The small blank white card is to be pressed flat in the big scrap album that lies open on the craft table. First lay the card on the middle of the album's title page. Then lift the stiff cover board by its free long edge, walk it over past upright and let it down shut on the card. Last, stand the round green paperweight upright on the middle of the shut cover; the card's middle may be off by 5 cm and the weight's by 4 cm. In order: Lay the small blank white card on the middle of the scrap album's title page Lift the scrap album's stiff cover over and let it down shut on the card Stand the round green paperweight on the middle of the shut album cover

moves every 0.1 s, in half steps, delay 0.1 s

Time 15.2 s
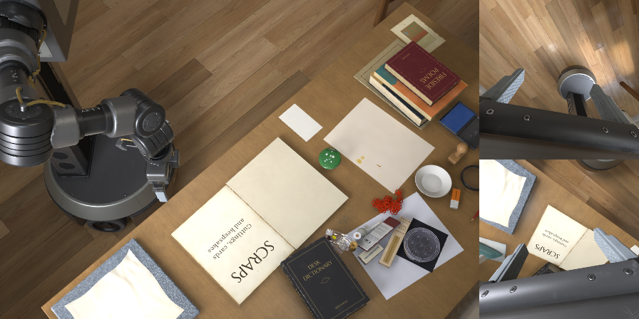C563 R442824397500600500503500600110e393725375 L487796612500600500497500400110e431722636

hold
R501502498500500491500
R507506495503498477500
R511510492503498465500
R512512490503498461500
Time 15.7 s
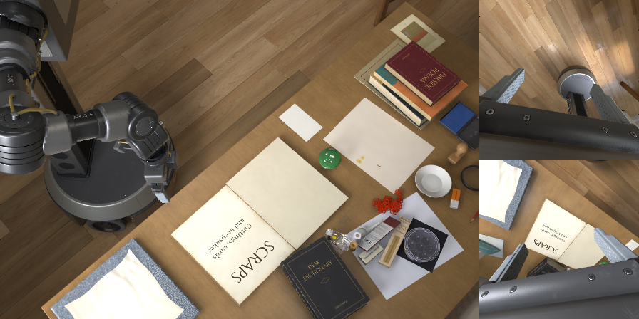C563 R444825397510599501503499600110e389727372 L487797612500600500497500400110e431722636

R514512491502498458500
R518510491501498460500
R521512491499500459500
R523512492499502459500
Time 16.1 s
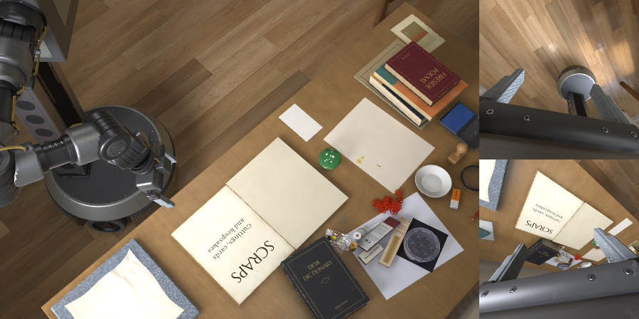C563 R447827394539592502500497600110e372743363 L487796612500600500497500400110e431722636

R523514494497502458500e428704498
R529516493496502460500e440698520
R528518490494506460500e442670537
R531518492494508460500e443654552
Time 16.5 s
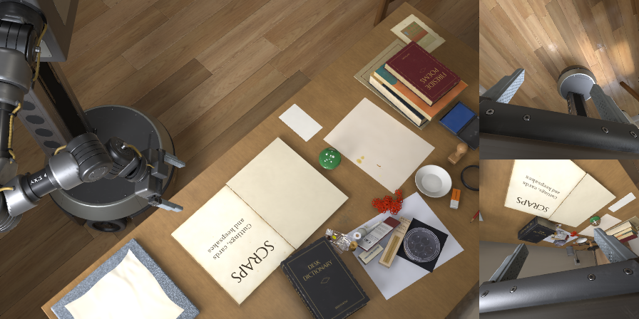C563 R452830393564577500501499600110e357782362 L487796612500600500497500400110e431722636

R534518491494510460500
R540518489491510461500
R544522489491512461500
R549524489491516461500
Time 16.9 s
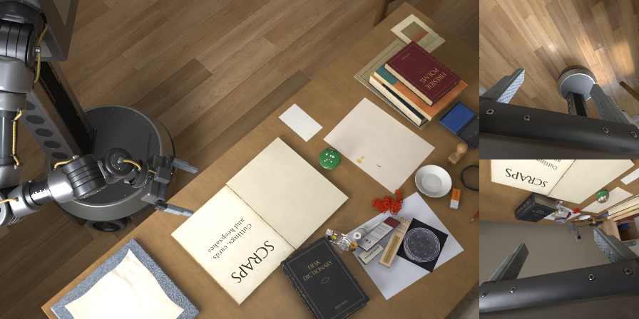C563 R460834391583555492508503600110e347814375 L487796612500600500497500400110e431722636

R555526490490518463500
R562530494489520465500
R568530495488522467500
R574534496489526469500
